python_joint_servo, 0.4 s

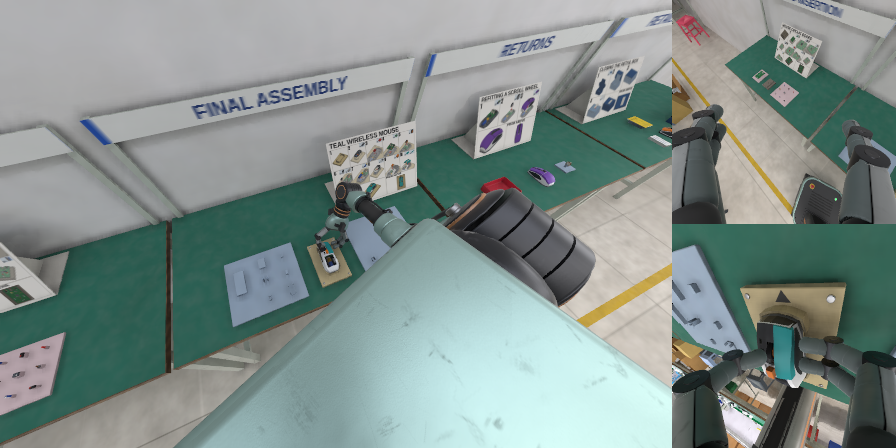R joints 12 23 65 53 -92 99, 432 -302 44, -11 53 -84, -39 -80 -45, 31, tips 0 -26 130, 12 22 131, -12 22 131. L joints 54 146 142 -60 71 -39, 306 377 700, 63 38 -68, 39 -91 -14, 126, tips 0 75 145, 12 -74 147, -12 -74 147. Torso joints 872. Base. Head -42 56. Camera 105 -47 814, 42 -38 -83, -67 -74 0
right.servo_j([0.207, 0.401, 1.133, 0.926, -1.602, 1.725])
right.gripper.move(0.031)
right.move_thumb(0.000, -0.026, 0.130)
right.move_index(0.012, 0.022, 0.131)
right.move_middle(-0.012, 0.022, 0.131)
left.servo_j([0.938, 2.549, 2.473, -1.049, 1.243, -0.682])
left.gripper.move(0.126)
left.move_thumb(0.000, 0.075, 0.145)
left.move_index(0.012, -0.074, 0.147)
left.move_middle(-0.012, -0.074, 0.147)
torso.move(0.872)
base.move(0.000, 0.000, 0.000)
head.move(-0.733, 0.976)

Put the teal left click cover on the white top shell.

right.servo_j([0.199, 0.407, 1.156, 0.932, -1.612, 1.738])
right.gripper.move(0.028)
right.move_thumb(0.000, -0.024, 0.130)
right.move_middle(-0.012, 0.022, 0.130)
